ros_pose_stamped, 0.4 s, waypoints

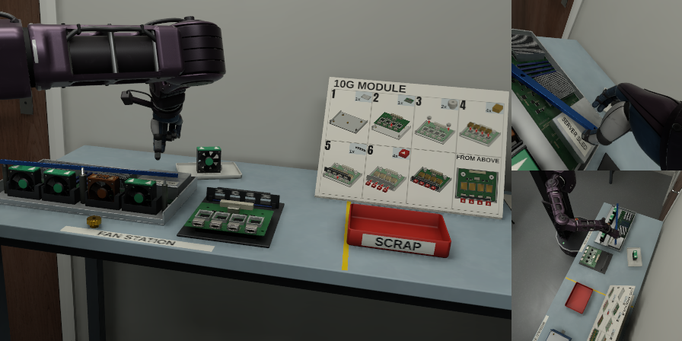R 574 -242 108, -2 7 -100, 96 27 0, 42, tips 12 12 105, 20 67 105, 5 67 105, -8 34 55, -18 32 50. Base. Camera -511 -631 447, 94 15 -31, 17 -98 5
pose: {position: {x: 0.5736, y: -0.2423, z: 0.1082}, orientation: {x: -0.602, y: -0.798, z: -0.022, w: 0.026}}
gripper: {position: 0.0418}
thumb: {thumb_x: 0.0123, thumb_y: 0.0123, thumb_z: 0.1046}
index: {index_x: 0.0197, index_y: 0.0667, index_z: 0.1051}
middle: {middle_x: 0.0055, middle_y: 0.0667, middle_z: 0.1052}
ring: {ring_x: -0.0082, ring_y: 0.0340, ring_z: 0.0552}
little: {little_x: -0.0183, little_y: 0.0323, little_z: 0.0498}
base: {forward: 0.0000, left: 0.0000, turn_left: 0.000}

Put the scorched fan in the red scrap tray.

pose: {position: {x: 0.4827, y: -0.1553, z: 0.1085}, orientation: {x: -0.710, y: -0.704, z: -0.004, w: 0.000}}
gripper: {position: 0.0435}
thumb: {thumb_x: 0.0124, thumb_y: 0.0112, thumb_z: 0.1046}
index: {index_x: 0.0197, index_y: 0.0676, index_z: 0.1051}
middle: {middle_x: 0.0055, middle_y: 0.0673, middle_z: 0.1053}
ring: {ring_x: -0.0082, ring_y: 0.0340, ring_z: 0.0553}
little: {little_x: -0.0181, little_y: 0.0323, little_z: 0.0499}
